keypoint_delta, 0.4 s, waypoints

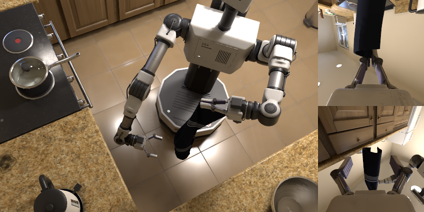R 127 1587 482, 96 -5 -26, 26 0 96, 92. L 237 958 457, -93 26 26, -27 0 -96, 2. Camera 2317, 7 91 42, 100 -8 0

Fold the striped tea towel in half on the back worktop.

R500500500 L500500500501500505499500496
